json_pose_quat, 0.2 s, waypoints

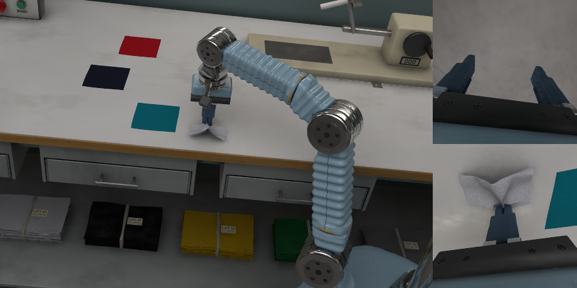R 87 -609 869, -8 -9 -99, 72 -69 0, 2. L 425 202 956, 0 0 -100, 0 100 0, 94. Camera 981 214 1768, -59 -51 -63, -72 69 11
{"right": {"position": [0.087, -0.609, 0.869], "rotation": [0.025, 0.917, 0.393, -0.055], "gripper": 0.002}, "left": {"position": [0.425, 0.202, 0.956], "rotation": [0.001, 0.000, -1.000, 0.000], "gripper": 0.094}}

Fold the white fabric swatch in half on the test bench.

{"right": {"position": [0.069, -0.617, 0.889], "rotation": [0.023, 0.917, 0.394, -0.055], "gripper": 0.003}, "left": {"position": [0.424, 0.202, 0.956], "rotation": [0.000, 0.000, -1.000, 0.000]}}
